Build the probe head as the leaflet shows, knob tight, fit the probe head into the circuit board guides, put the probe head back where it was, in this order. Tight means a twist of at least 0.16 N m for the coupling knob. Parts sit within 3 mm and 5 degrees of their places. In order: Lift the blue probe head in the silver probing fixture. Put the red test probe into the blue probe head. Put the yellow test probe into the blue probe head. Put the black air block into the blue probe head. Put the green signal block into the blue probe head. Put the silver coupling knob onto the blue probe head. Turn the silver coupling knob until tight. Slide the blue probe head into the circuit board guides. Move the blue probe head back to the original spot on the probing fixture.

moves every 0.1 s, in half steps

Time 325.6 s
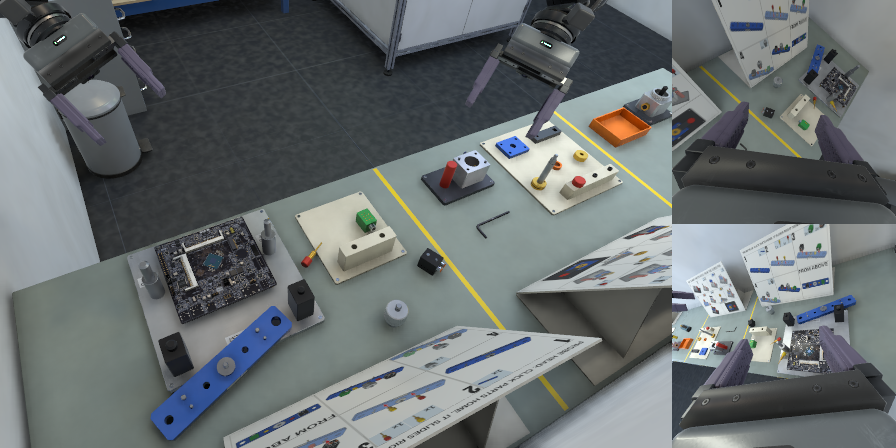C552 R440603370571551451432529433094e393572477 L573607383455566440414485549094e607576497

hold
R500494500 L500494500
R500482500e500482500 L500482500e500482500
R500468500e500464500 L500466500e498464501
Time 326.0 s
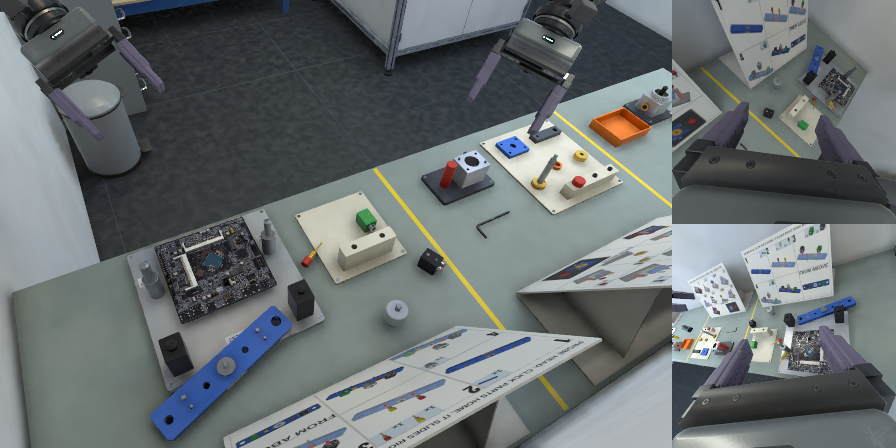C552 R440600370571551451432529433094e393571477 L573604384455566440414485549094e607575497

R500456500e500456500 L500454500e500456500
R500448500e497458499 L500450500e504456498
R500452500e497458499 L502454499e504458498
R500460500e500460500 L500460500e500460500
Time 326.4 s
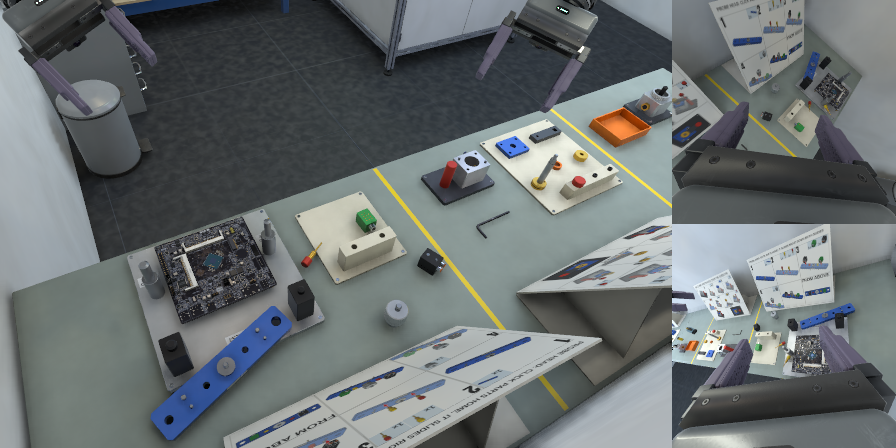C552 R440589370571551451432529433094e393561477 L573594383455566440414486549094e607565497

R500462500e500460500 L500460500e500460500
R500462500e500460500 L500460500e500460500
R500464500e502462499 L500464500e498462501
R500474500e504464500 L500476500e495464503
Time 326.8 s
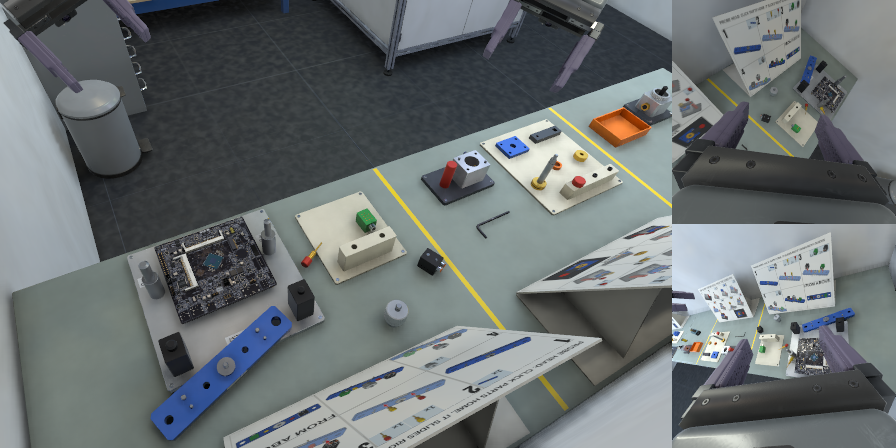C552 R440581370571551451432529433094e393552477 L573585383455566440414485549094e607556497

R500488500 L500488500
hold
hold
hold
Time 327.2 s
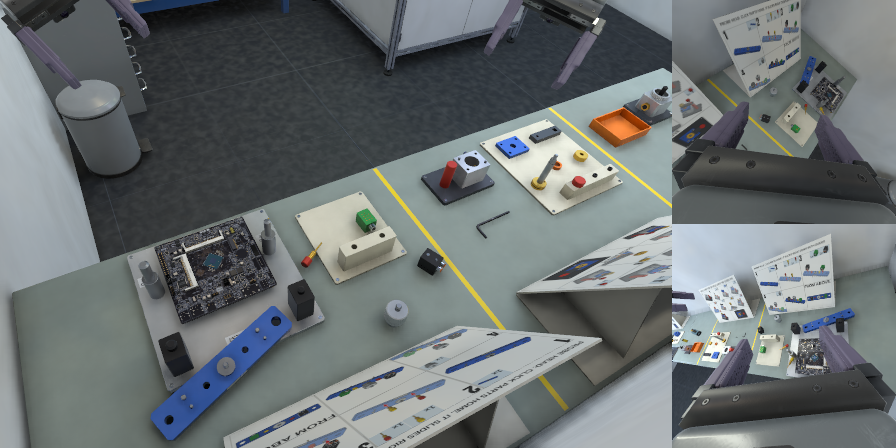C552 R440581370571551451432529433094e393550477 L573585384455566440414485549094e607554497

hold
B501500501
B508503506
B521509515
B535515526
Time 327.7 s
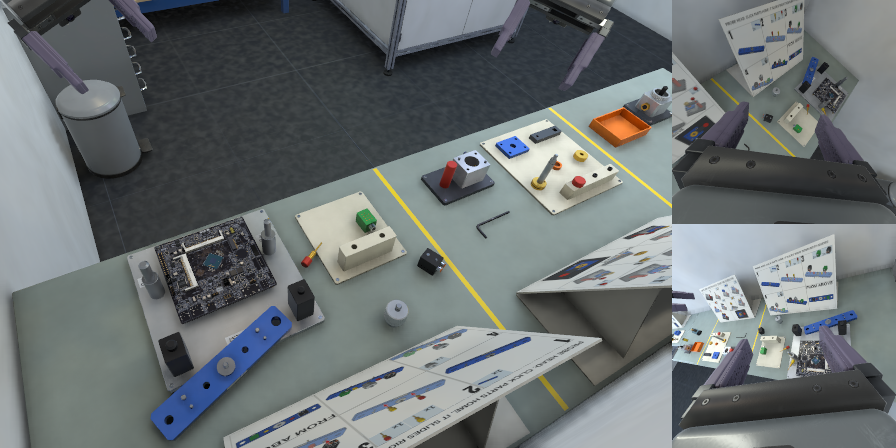C552 R446581366572551452434529431094e397550472 L578585383456566439413485547094e610554497

B545519533
B549521537
B548521536
B543518532
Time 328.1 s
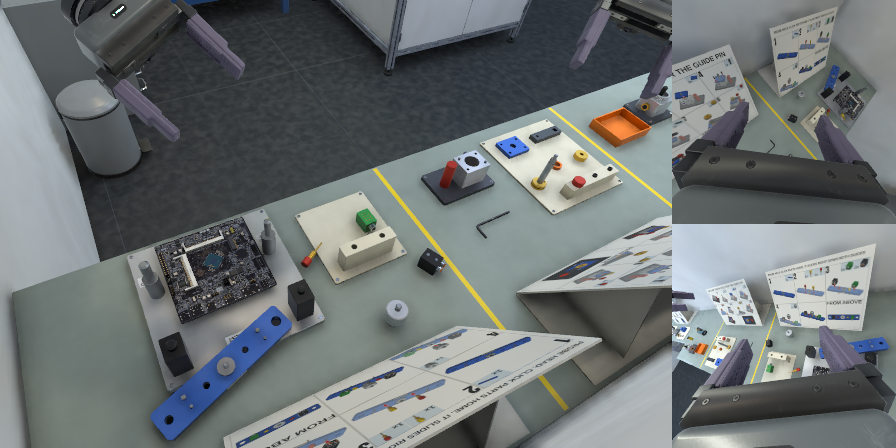C552 R477580347577551460442529424094e416550448 L607585378463566435408486537094e626554495

B533514524
B519508514
hold
hold
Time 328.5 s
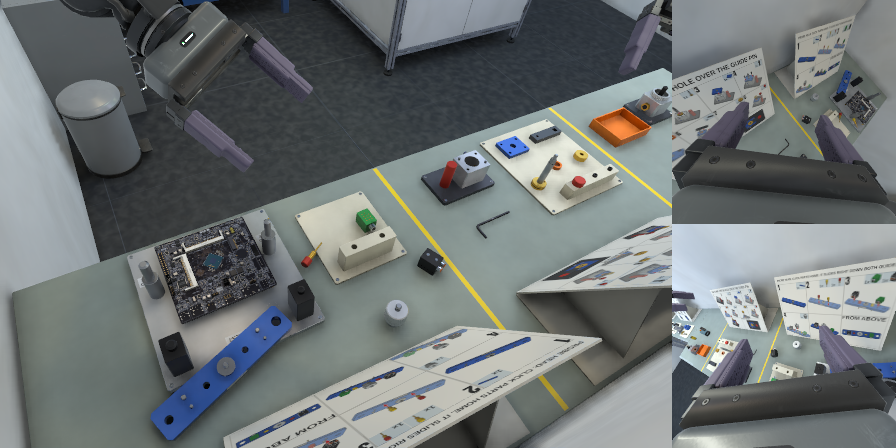C552 R493580340578551464445529422094e426550437 L621584377466566433407485533094e633554495

hold
hold
hold
hold
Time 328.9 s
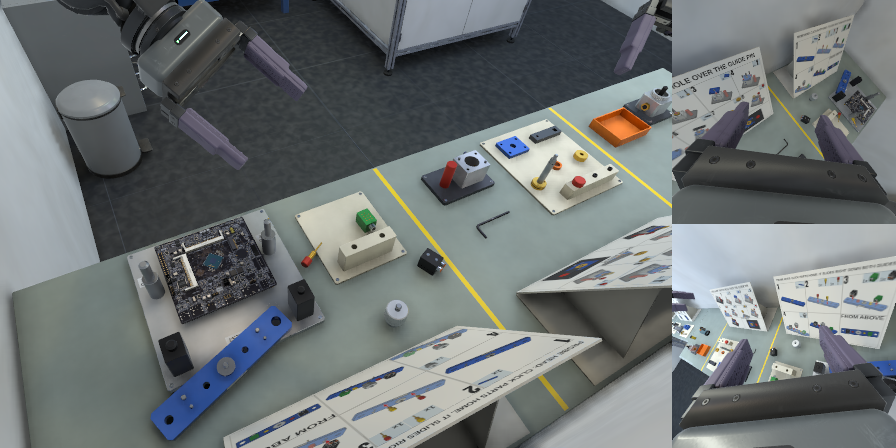C552 R491580340578551464445529422094e426550438 L619585378466566433407485533094e633554495

hold
R499502494502504499500
R493506483505510497500
R489510470509518495500
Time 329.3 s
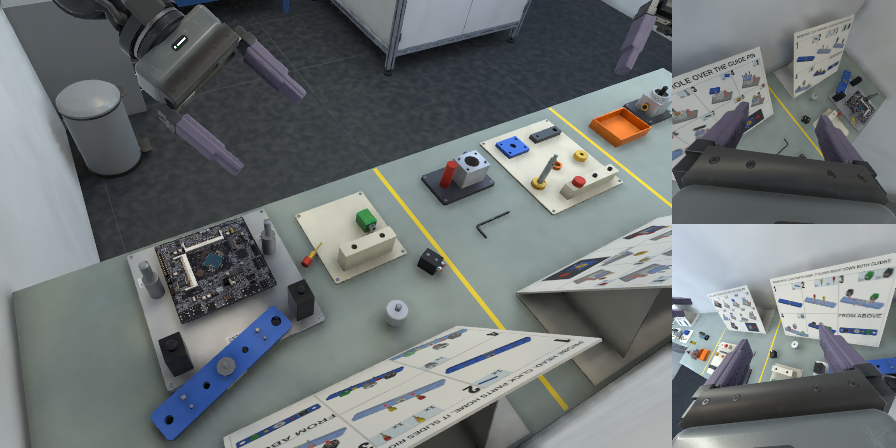C552 R490581338577551461441532426094e427550437 L620585378466566433407485533094e633554495

R484514456514526493500
R481518447518534491500e514516488
R473522435520544487500e516516487
R467528427526550484500
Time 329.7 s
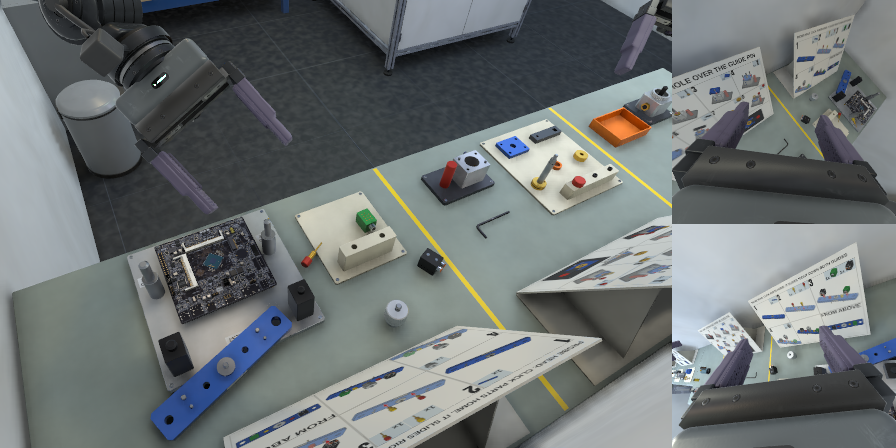C552 R485586325568551448427548451094e430554435 L620585378466566433407485533094e633554495

R460534422530558480500
R456540419534564474500e534528478
R450550420535570468500e533528476
R446556422538576465500e540530473
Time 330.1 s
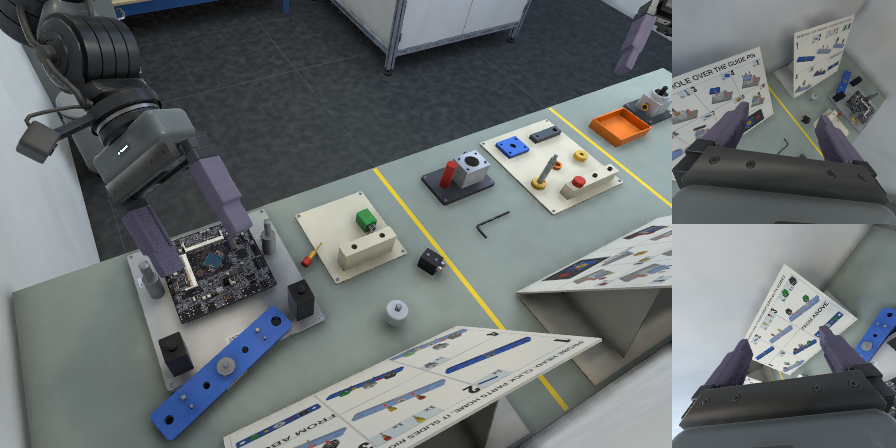C552 R475596307549554432429570505094e437560429 L620585378466566433407485533094e633554495

R445564429541582461500e545530470
R446572435542586456500e548528466
R448580448543588453500e549528464
R455584460542592451500e550526463
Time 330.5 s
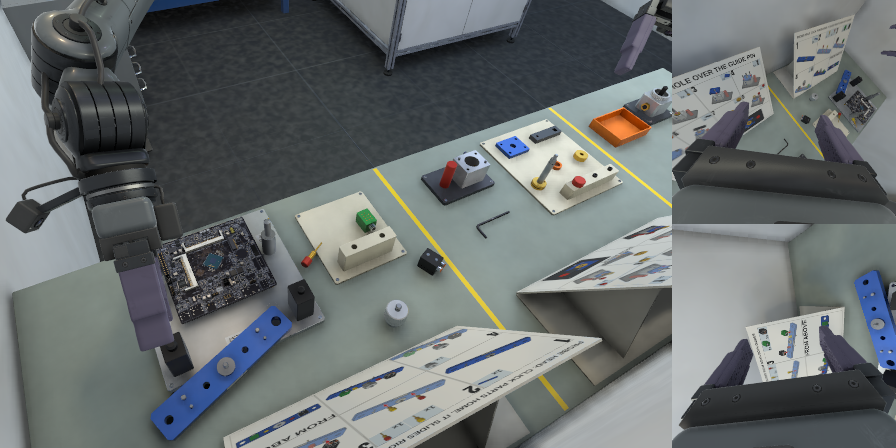C552 R463612294523565428479576562094e447567421 L620585378466566433407485533094e633554495

R463588472542594451500e551524460
R471590483540596452500e552520457
R482588496540598455500e552516457
R494586510539598457500e549512456
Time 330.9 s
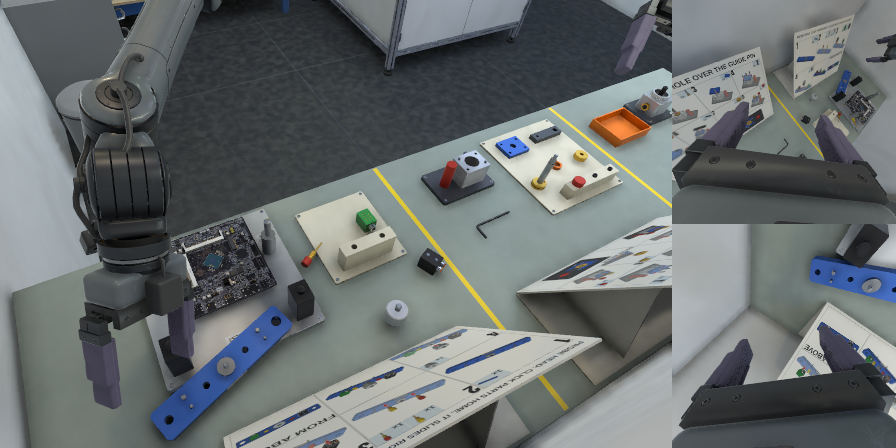C552 R458632291501582442555548569094e458571412 L620585378466566433407486533094e633554495

R506580520538596460500e549508455
R516572526536594465500e547506455
R522560529534590471500e542502456
R524550533533588476500e536500457
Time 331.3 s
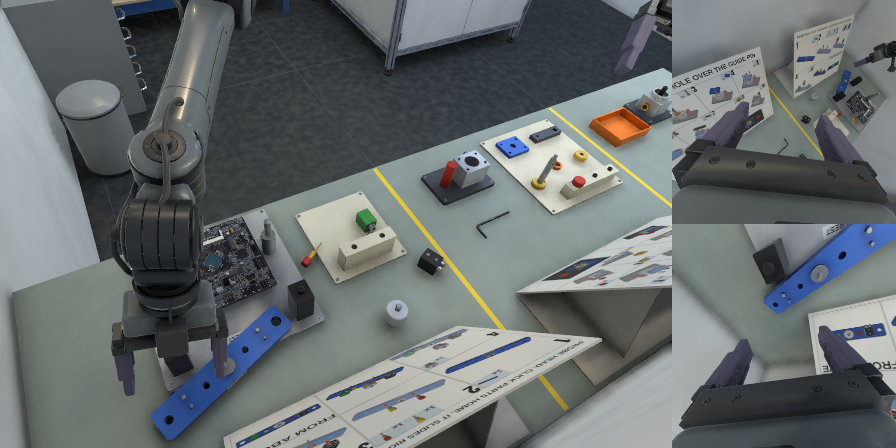C552 R462647297492595470597514519094e469572402 L620585378466566433407485533094e633554495

R522538534530584484500e531496459
R523526531528576488500e527494461
R525518530525570492500e525494465
R524512528522562495500e522494468
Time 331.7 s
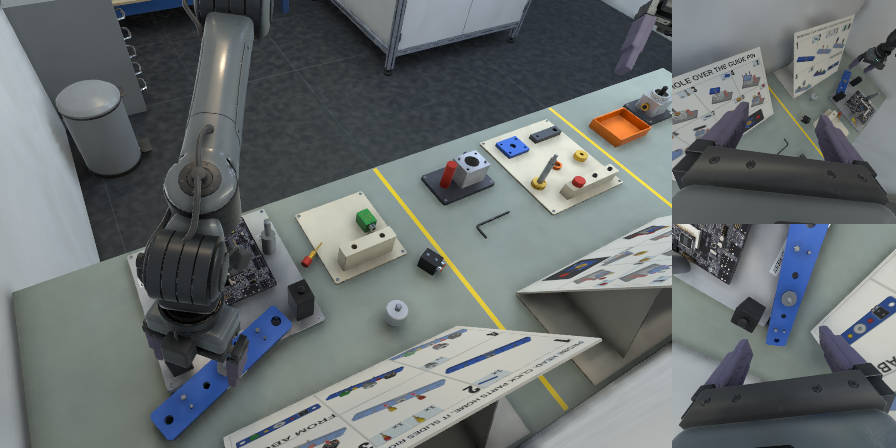C552 R467653304490599495593507464094e475571394 L620585378466566433407485533094e633554495

R525508526521554496500e518494473
R523506522517546498500
R518502518513536500500
R514500513511526499500
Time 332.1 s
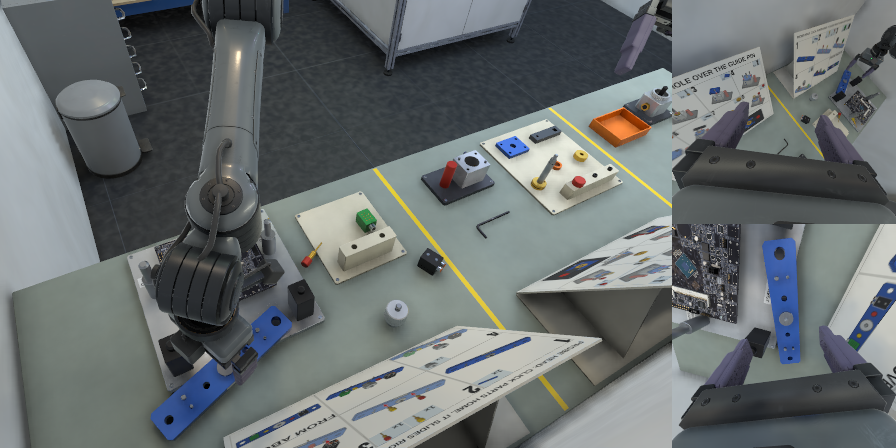C552 R472654308493599510577512437094e479570389 L620585378466566433407485533094e633554495

R511500508508516498500
R505500504504508500500
hold
hold
hold
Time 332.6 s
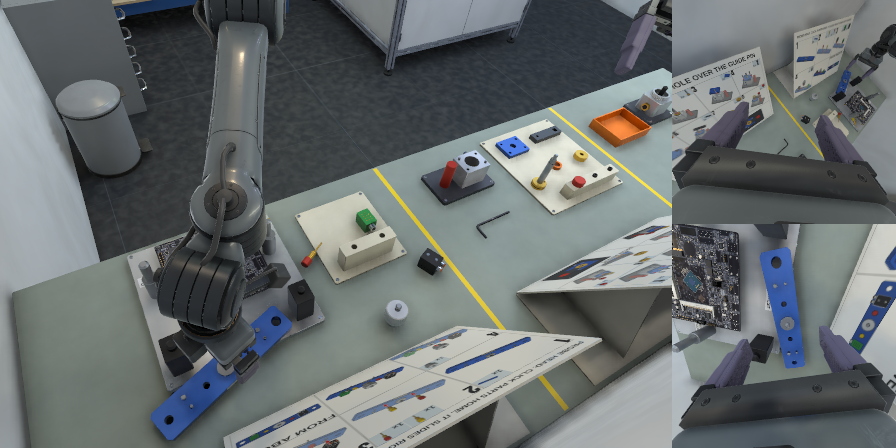C552 R473654309494599513573514433094e480570387 L620585378466566433407485533094e633554495

R500516500500500500474
R500534500
R502546499
R500550500
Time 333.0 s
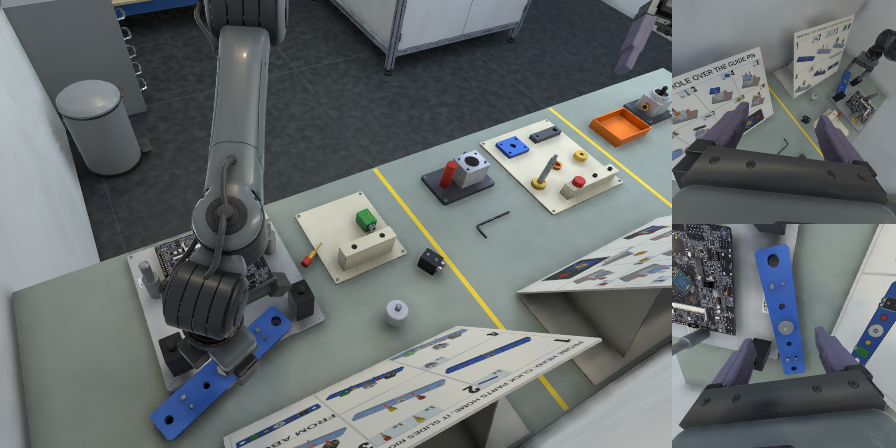C552 R473660309494599513573514433076e481569384 L620585378466566433407485533094e633554495

R499538498
R500522500
R500508500
R500504500
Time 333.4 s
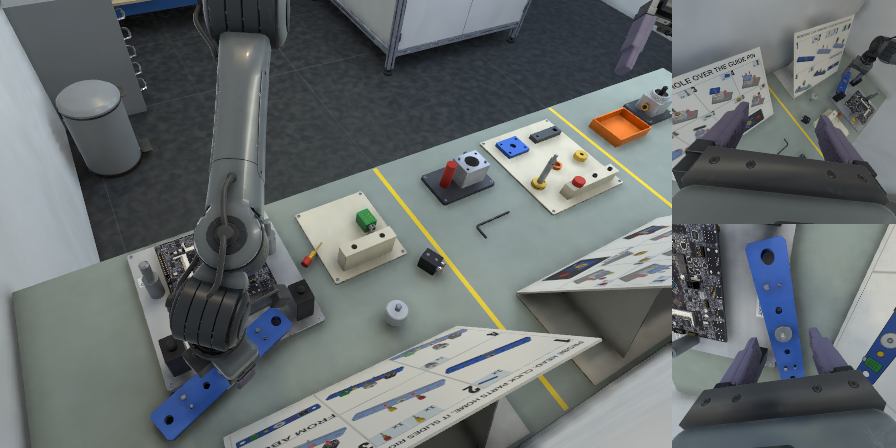C552 R473666309494599513573514433068e481567380 L620585378466566433407485533094e633554495

hold
hold
hold
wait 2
R496516505497500499500
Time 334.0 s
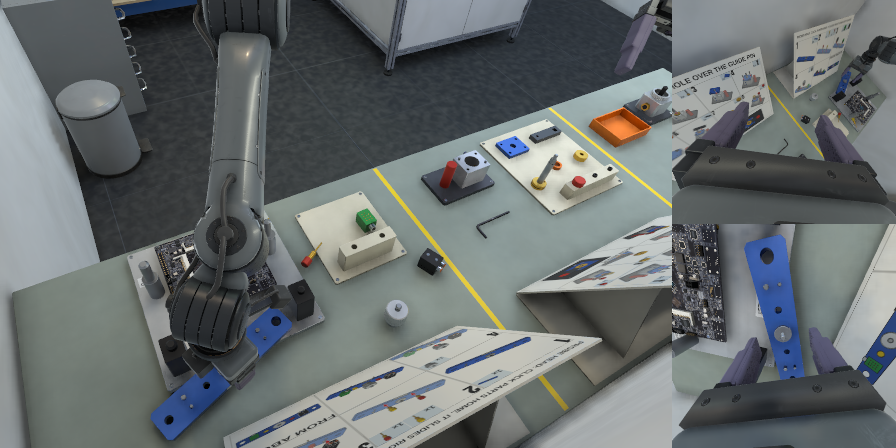C552 R473666309493599513573514433068e481567380 L620585378466566433407485533094e633554495

R493532508495500498500
R496544509
R497544504497500499500
R498528501
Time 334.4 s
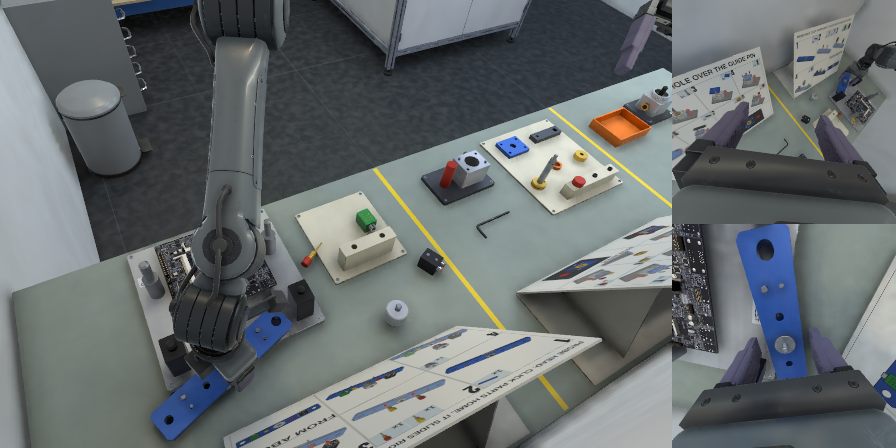C552 R472675310494599510573511433068e481565376 L620585378466566433407485533094e633554495

R499514503
hold
hold
R500500500500500500460
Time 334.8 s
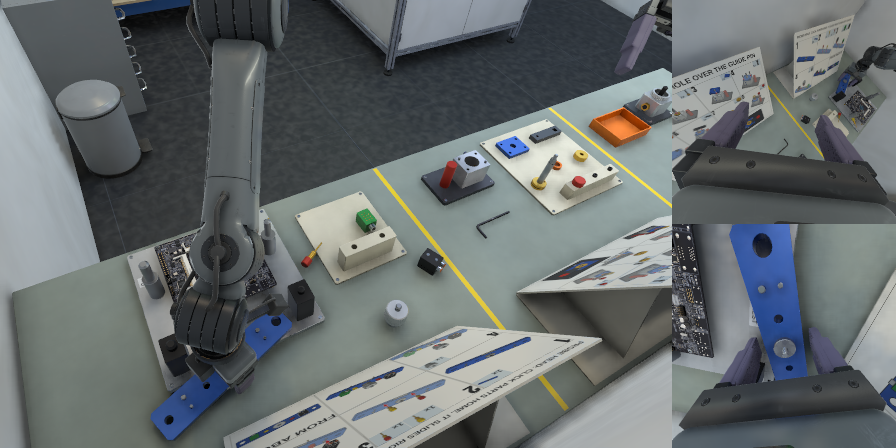C552 R471677311494599510573511433068e481564374 L620585378466566433407485533094e633554495

R501500502500500500460
R500500500500500500460
hold
hold
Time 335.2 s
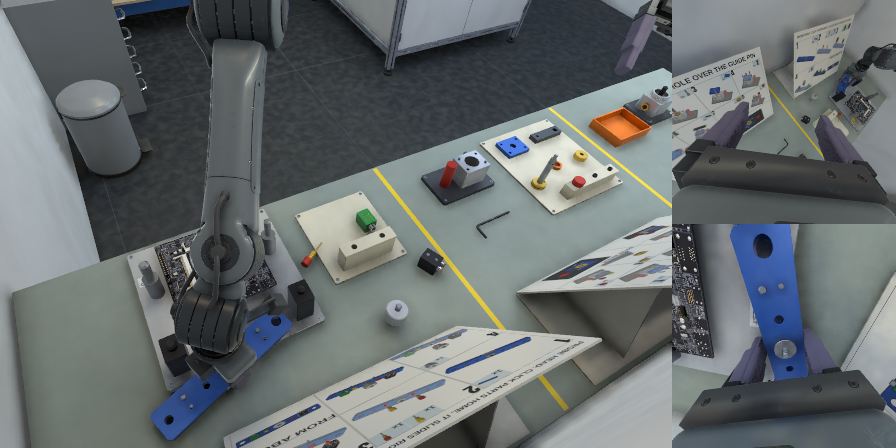C552 R471677311494599510573511433050e481564374 L620585378466566433407485533094e633554495

R500500500500500500460
R500500500500500500490
R500500500500500500490
R500500500500500500490
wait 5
R500494500
R500486500
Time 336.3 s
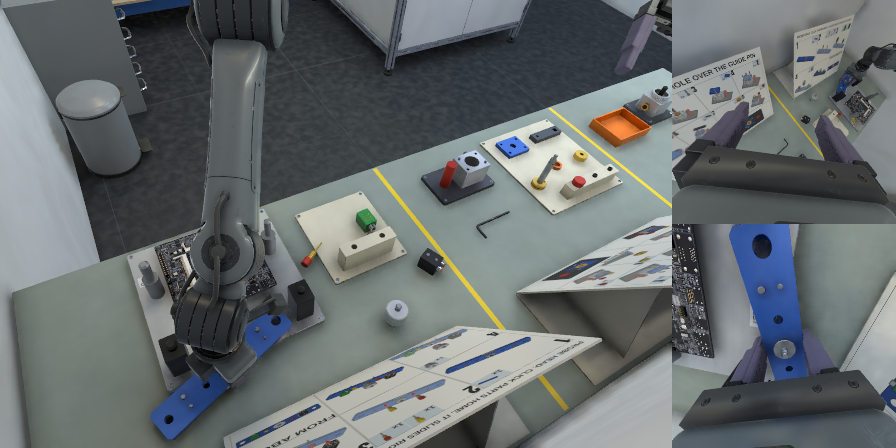C552 R472677311494599510573511433050e481565375 L620585378466566433407485533094e633554495

R500476496
R501468493500496500500
R502464495501484497500
R500466500500470496500
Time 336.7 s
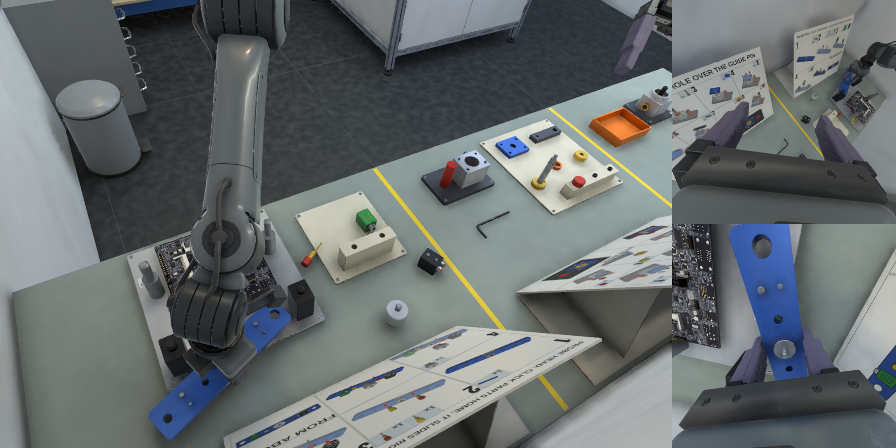C552 R472671310495599510577510437050e481567381 L620585378466566433407485533094e633554495

R498464501500456496500
R501460502502446495500
R502458504501442493500
R503456505499442494500
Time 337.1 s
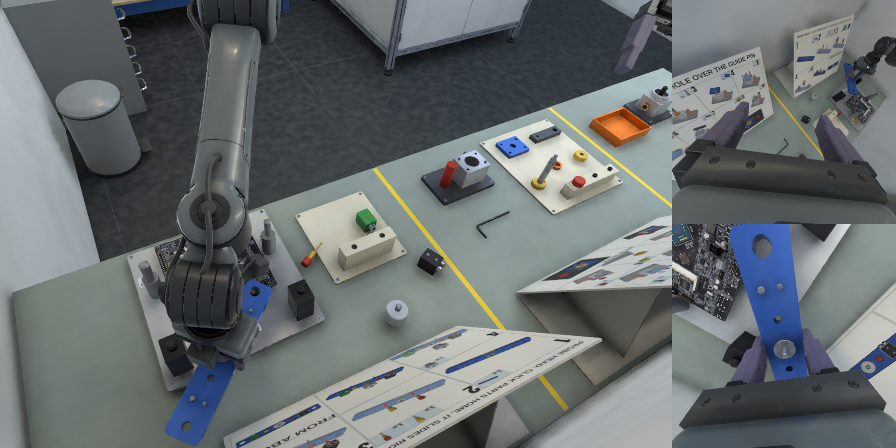C552 R472662311496600508596506472050e477570389 L620585378466566433407485533094e633554495

R502458508500442496500
R502458508502444495500
R502458508502442495500
R503458510499442494500
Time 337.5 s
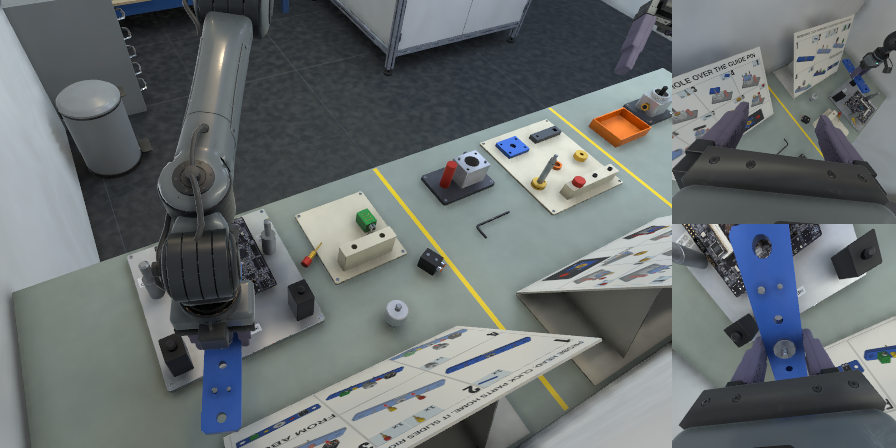C552 R473653313496600507598502517050e475572396 L620585378466566433407485533094e633554495

R502458512499442494500
R502458512500442496500
R505460513501444497500
R506462515500444496500
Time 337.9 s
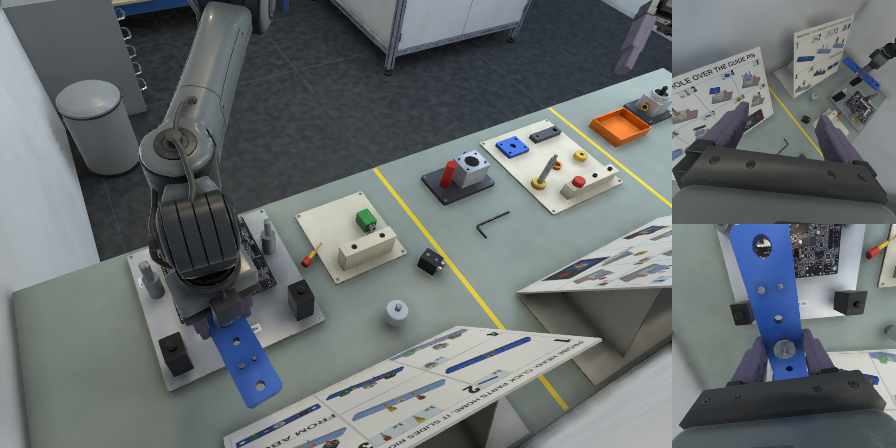C552 R473644316497600505581499559050e475573401 L620585378466566433407485533094e633554495

R506464520500442496500
R506468524500442496500
R508482528500442496500
R509500527498442496500
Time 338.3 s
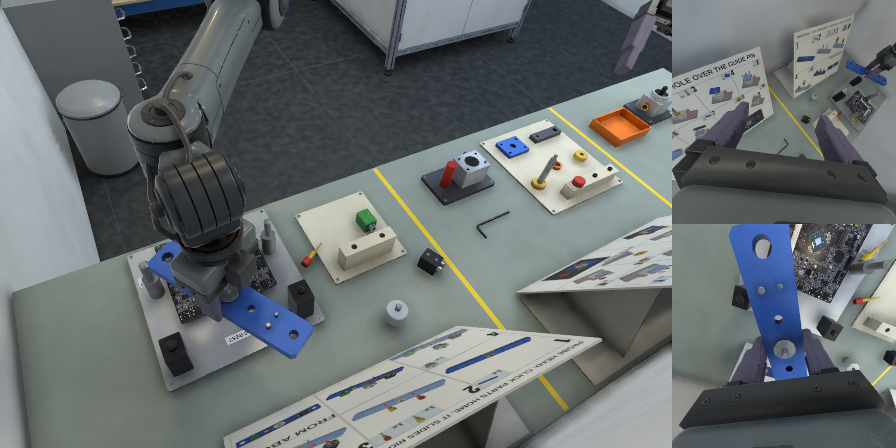C552 R475638322499600504546497589050e479574405 L620585378466566433407485533094e633554495

R507520521499444498500e475498508
R503532514499442498500e456496498
R501536506498442496500e448494491
R502540504498442496500e444492488
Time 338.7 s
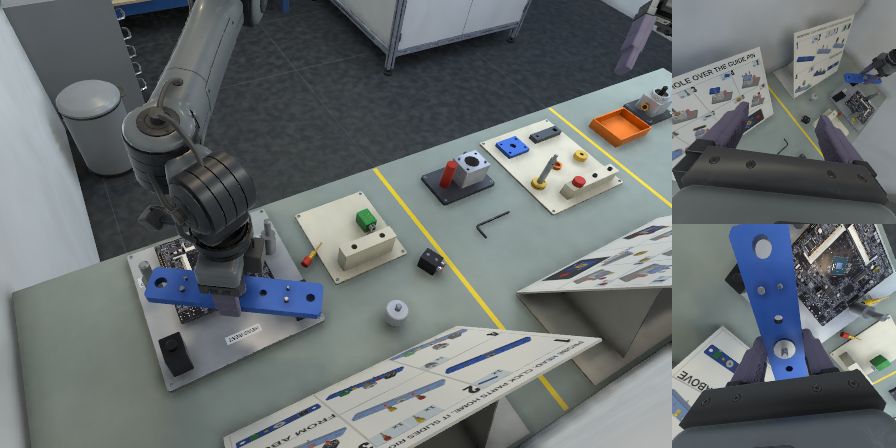C552 R476645325499600502502498600050e470573406 L620585378466566433407485533094e633554495

R501540502498442496500e441488486
R500538500498444496500e443486482
R499530498497452499500e455486483
R499520498497464499500
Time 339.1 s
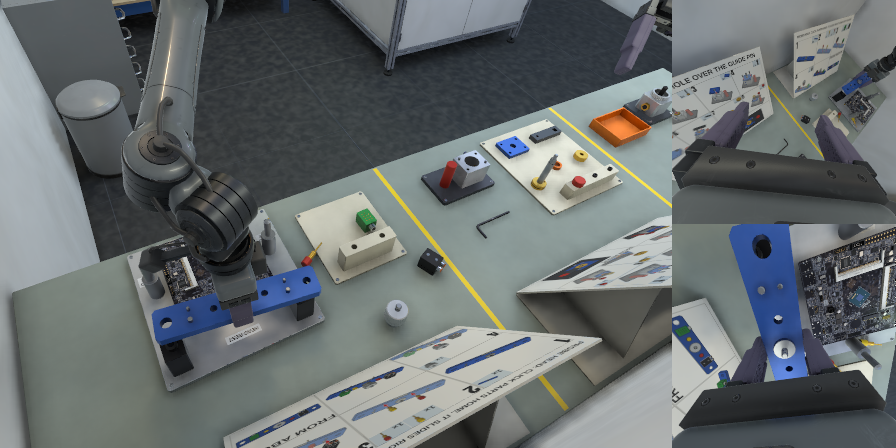C552 R476654326500600501460499592050e458570402 L620585378466566433407485533094e633554495

R500514500499482498500
R499510498
R499508498500500500500
R501504497
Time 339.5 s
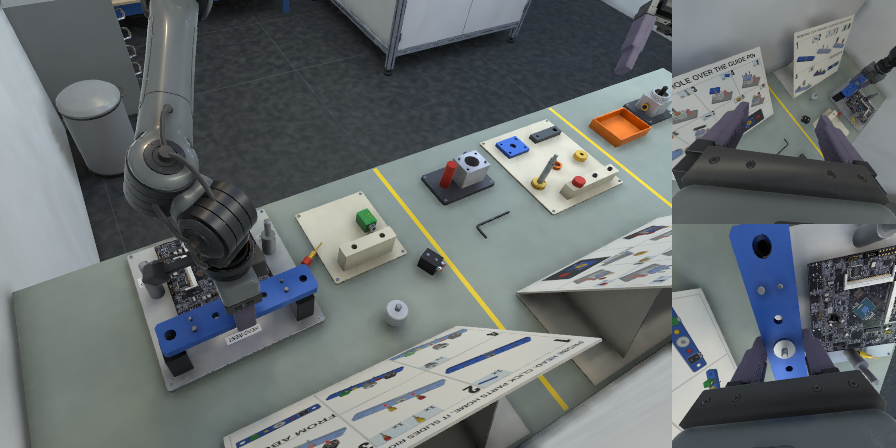C552 R476657326501600500453500588050e456569400 L620585378466566433407485533094e633554495

hold
R500498500
R500498500
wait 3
R498498496
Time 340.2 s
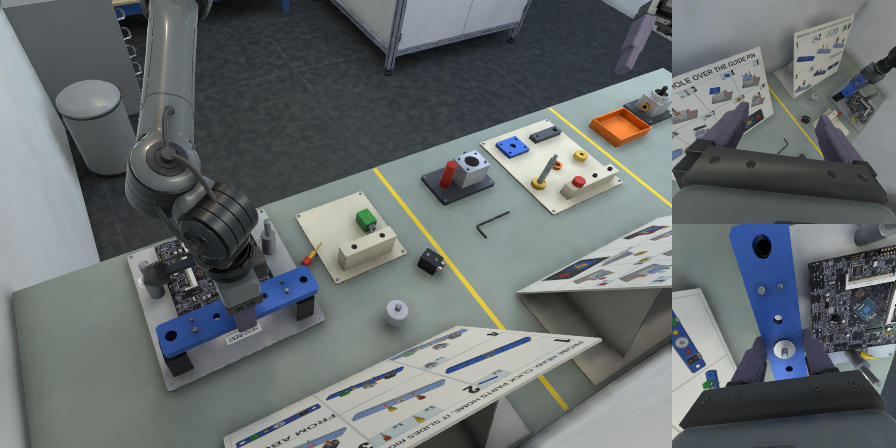C552 R476658326501600500453500588050e455569400 L620585378466566433407485533094e633554495

R495498494
R494500492
R495504496
R499506498
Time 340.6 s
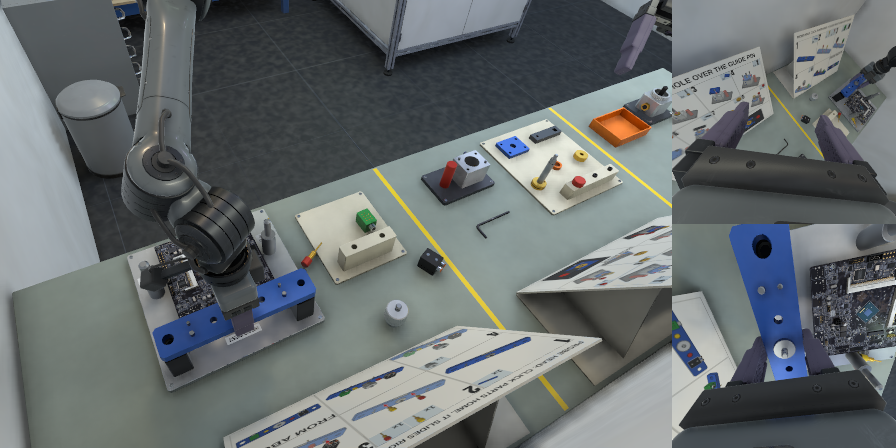C552 R475659325501600500453500588050e455568399 L620585378466566433407485533094e633554495

R500508500
R500506500
hold
R499500498
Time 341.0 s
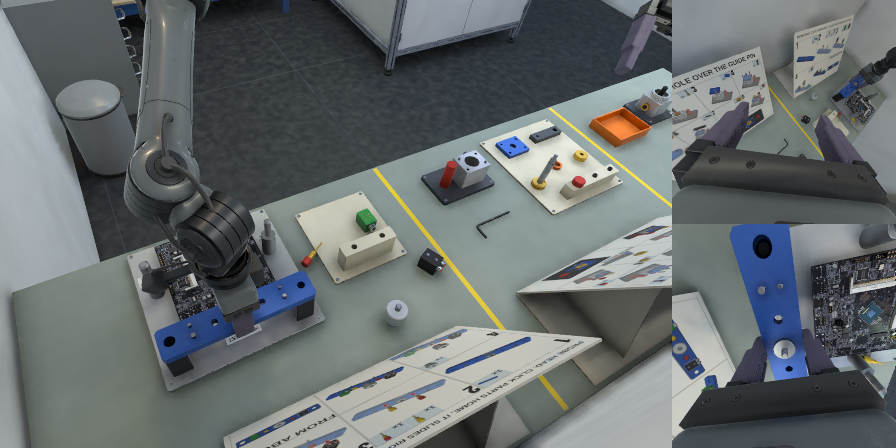C552 R475660325501600500453500588050e455568398 L620585378466566433407485533094e633554495

R499502498
R499502498
R500504500
R500506500
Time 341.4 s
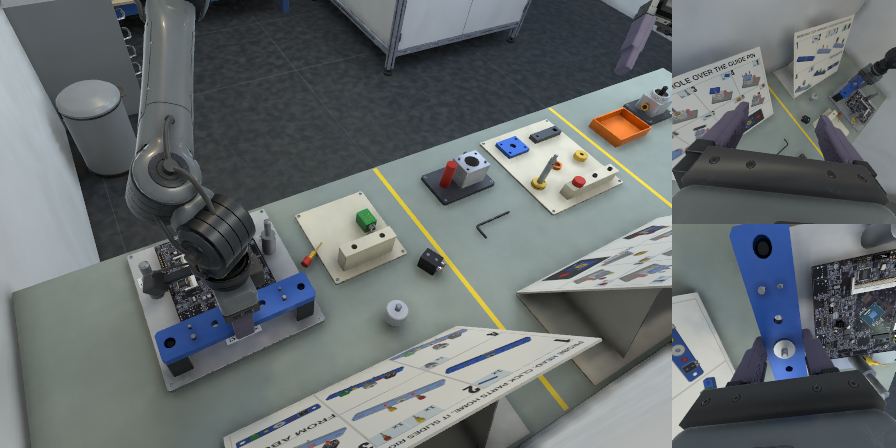C552 R475662325501600500453500588050e455568398 L620585378466566433407485533094e633554495

R500506500
R500506500
hold
R500496500
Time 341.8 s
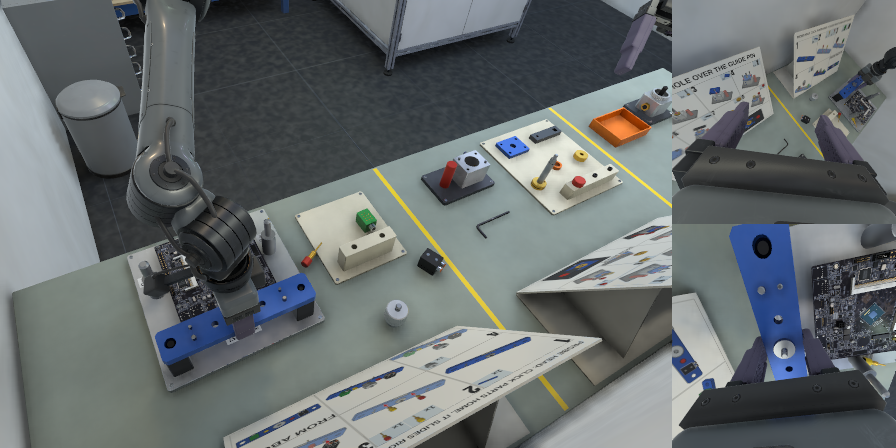C552 R475662325500600501453499588050e455568397 L620585378466566433407485533094e633554495

hold
hold
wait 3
R499500498500500500510
R497500499500500500509
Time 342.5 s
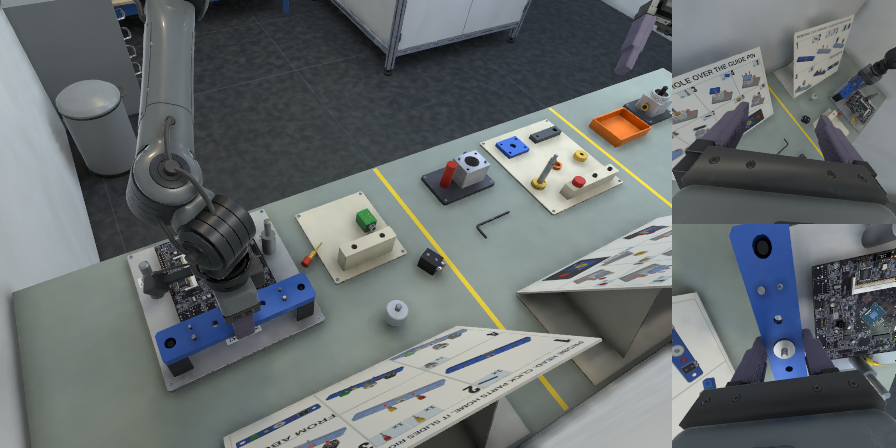C552 R475662325501600500453500588050e455568398 L620585378466566433407485533094e633554495

hold
R500500500
hold
hold
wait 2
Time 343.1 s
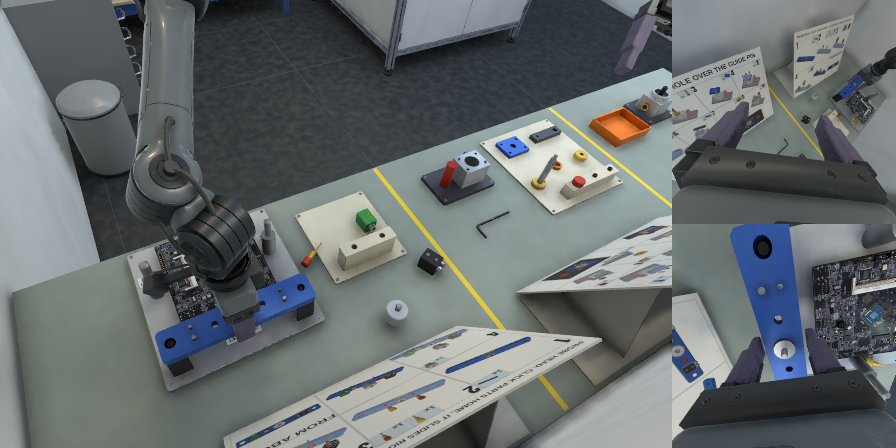C552 R475662325501600500453500588059e455568398 L620585378466566433407485533094e633554495

R500490500
R500480500
R500468500
R502460504502498499463
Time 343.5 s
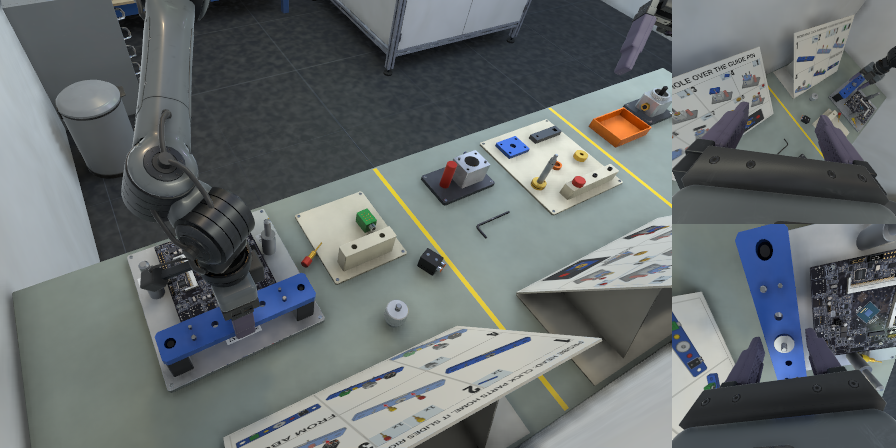C552 R475657325501600500453500588059e455568399 L620585378466566433407485533094e633554495

R512460519504492498500
R524466537505486497500
R540476560509480495500
R551488577510476493500e538514539
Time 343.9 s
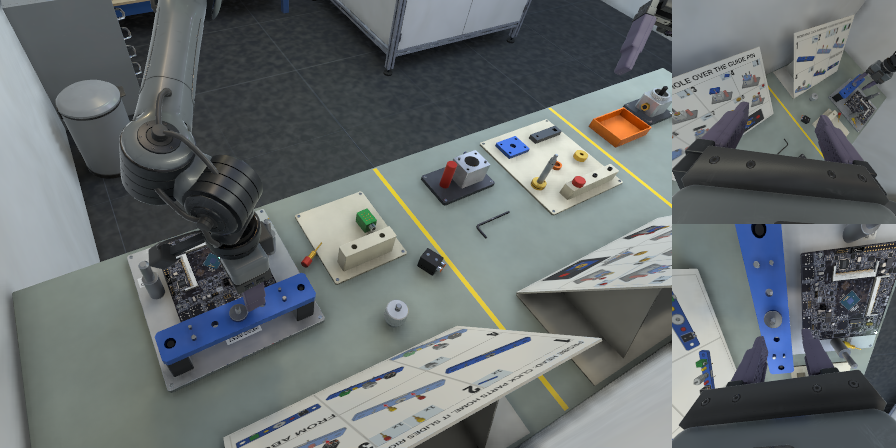C552 R481650333503600504444498583042e459571404 L620585378466566433407485533094e633554495

R557502583510474493500e534512543
R557514583512472492500e522506538
R555526580511472490500e507502535
R550538575509474491500
